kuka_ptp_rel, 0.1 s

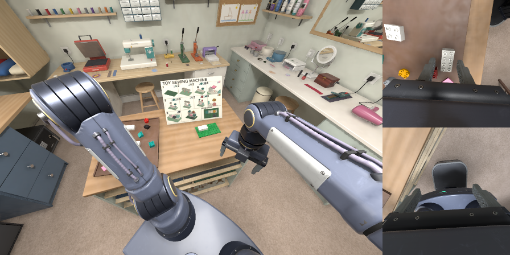R joints -78 24 -36 99 -1 75 43, 307 29 263, 0 0 -100, 0 -100 0, 110. L joints 58 4 -28 116 1 40 -137, 89 537 77, 0 -1 -100, -77 -64 0, 45. Torso joints 530. Base. Camera 35 46 691, 54 37 -75, 57 -82 0

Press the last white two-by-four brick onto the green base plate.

R: PTP_REL {A1 0.00, A2 -0.07, A3 -0.02, A4 0.06, A5 -0.03, A6 -0.02, A7 -0.01}
L: PTP_REL {A1 0.40, A2 0.43, A3 -0.14, A4 -0.09, A5 0.63, A6 -0.29, A7 -0.91}
